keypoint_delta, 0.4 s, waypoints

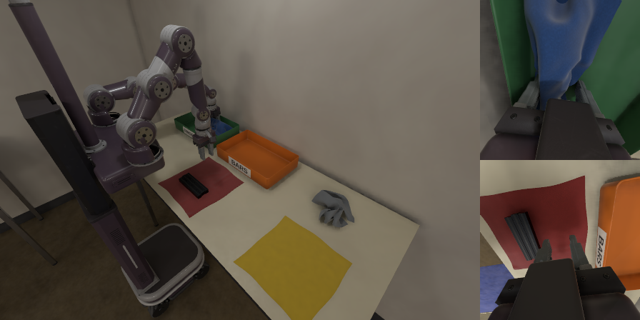R -174 644 856, -1 100 1, 72 0 69, 38. L -191 742 1304, 1 100 1, -73 1 -69, 66. Base. Camera 760, -2 62 78, 100 3 0

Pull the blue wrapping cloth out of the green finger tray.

R500500500500500500500500500 L501500502509500507492500491 B499500500
